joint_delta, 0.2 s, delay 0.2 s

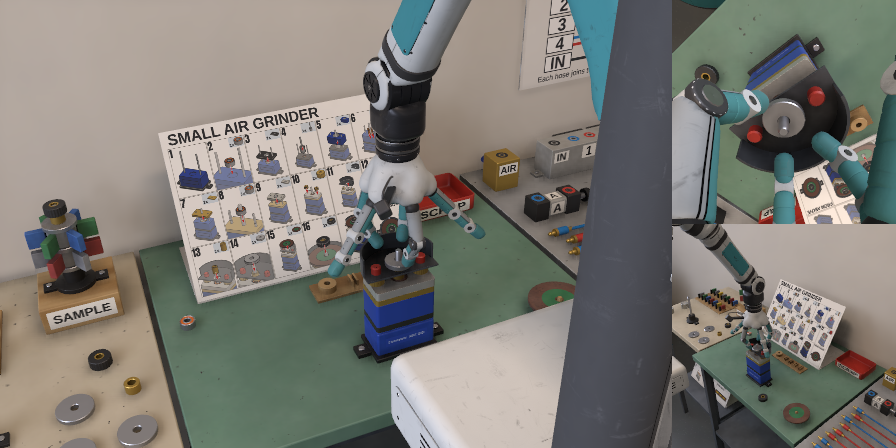R joints -3 27 117 0 35 4, 524 30 186, 0 0 -100, 100 -2 0, 50, tips 0 -33 147, 111 -36 131, 19 27 147, -19 27 147, -112 -37 130. Torso joints 830. Base. Camera -272 417 775, 80 -29 -53, -37 -93 -5

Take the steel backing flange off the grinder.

R500526499501474499501i502499497m500500500r500500500l499499498
